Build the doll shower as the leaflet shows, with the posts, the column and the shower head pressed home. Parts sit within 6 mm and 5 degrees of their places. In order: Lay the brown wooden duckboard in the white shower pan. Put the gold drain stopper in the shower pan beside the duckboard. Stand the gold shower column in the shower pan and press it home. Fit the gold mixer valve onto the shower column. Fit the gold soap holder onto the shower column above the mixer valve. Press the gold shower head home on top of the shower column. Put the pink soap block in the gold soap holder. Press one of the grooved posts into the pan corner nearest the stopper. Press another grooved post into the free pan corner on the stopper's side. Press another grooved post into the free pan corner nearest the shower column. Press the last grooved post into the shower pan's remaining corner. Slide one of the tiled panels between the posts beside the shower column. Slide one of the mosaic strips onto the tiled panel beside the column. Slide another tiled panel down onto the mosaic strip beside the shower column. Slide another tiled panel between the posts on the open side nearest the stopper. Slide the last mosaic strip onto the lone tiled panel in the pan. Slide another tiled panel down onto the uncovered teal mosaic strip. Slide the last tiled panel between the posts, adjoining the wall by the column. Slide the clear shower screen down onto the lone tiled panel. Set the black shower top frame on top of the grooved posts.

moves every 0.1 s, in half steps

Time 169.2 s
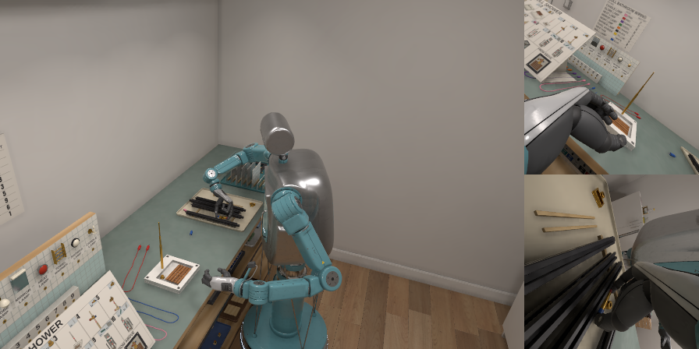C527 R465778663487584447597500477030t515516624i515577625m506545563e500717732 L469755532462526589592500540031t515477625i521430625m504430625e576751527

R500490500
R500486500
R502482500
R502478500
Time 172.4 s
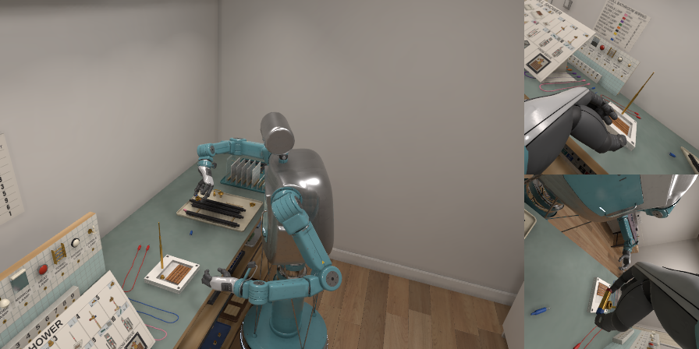C527 R440728626455584470555500416030t514516624i515577625m506545562e479704721 L469755532462526589592500540031t515477625i521430625m504430625e576750527

R460460439500536502500
R460458439500536500500
R460458437498536500500
R460458437498534502500e458460441
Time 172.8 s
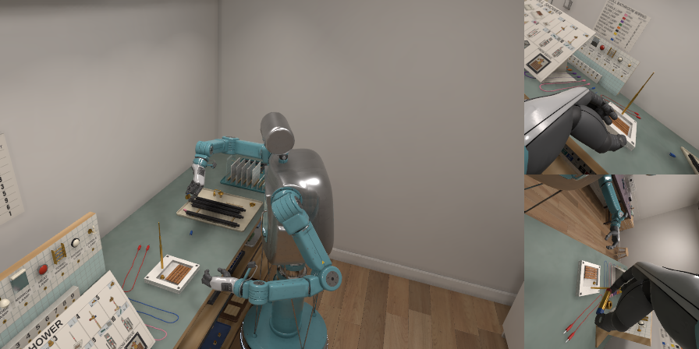C527 R433721615449584481534500406030t514516624i515577625m506545562e469698710 L469755532462526589592500540031t515477625i521430625m504430625e576750527

R460460437500534502500
R460460439500536500500
R465464446500532500500
R472470457500526500500
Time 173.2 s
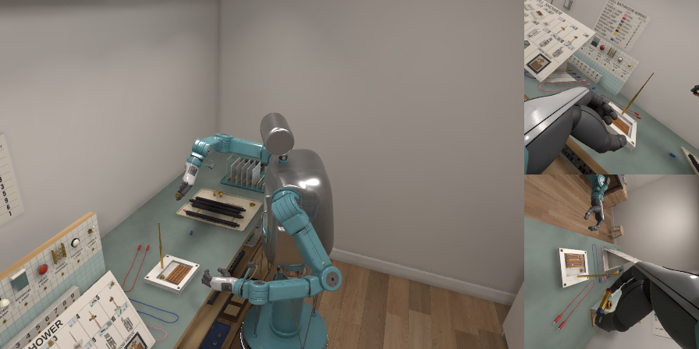C527 R424712602446584494510500401030t514516624i515577625m506545562e462690695 L469755532462526589592500540031t515477625i521430625m504430625e576751527

R479478470500518502500
R486486480500512502500
R493494491
R498498498
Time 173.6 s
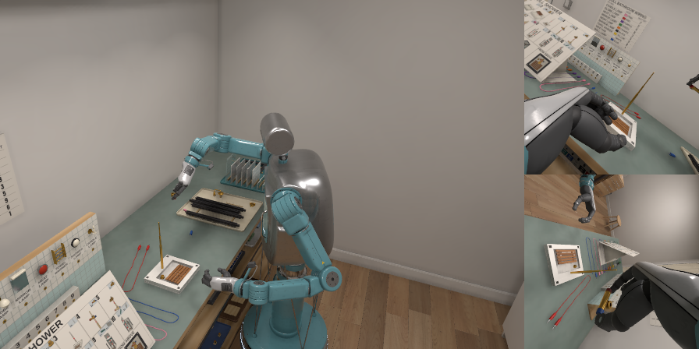C527 R421709598446584500501500400030t514516624i515577625m506545562e460687689 L469755532462526589592500540031t515477625i521430625m504430625e576751527

hold
hold
hold
B500506497
B499515491
